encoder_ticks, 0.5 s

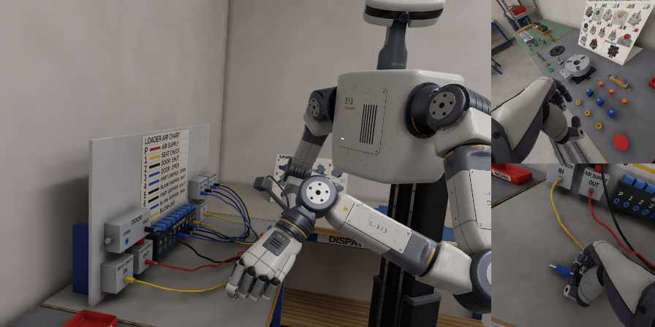R joints -13 42 -51 107 -32 -59 124, 324 -209 -4, 23 28 -93, 77 -63 0, 1, tips 18 32 106, 19 53 108, 6 43 74, -10 40 66, -22 39 59. L joints 14 32 -28 120 6 -84 79, 524 197 228, 20 -29 -93, -82 -57 0, 18, tips 17 -24 106, 17 -70 107, 6 -44 74, -10 -40 66, -22 -39 60. Torso joints 937. Base. Camera 804 788 574, -41 -90 -16, -91 41 7
1900,2523,1465,3271,1682,1376,3461,1,18,32,106,19,53,108,6,43,74,-10,40,66,-22,39,59,2205,2413,1726,3415,2122,1089,2944,18,17,-24,106,17,-70,107,6,-44,74,-10,-40,66,-22,-39,60,937,0,0,2048

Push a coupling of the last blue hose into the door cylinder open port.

1892,2542,1474,3321,1701,1349,3440,0,19,46,101,21,44,103,6,43,68,-10,40,60,-20,39,55,2205,2413,1726,3415,2122,1089,2944,19,17,-23,106,17,-70,107,6,-44,74,-10,-40,65,-22,-39,60,937,0,0,2048
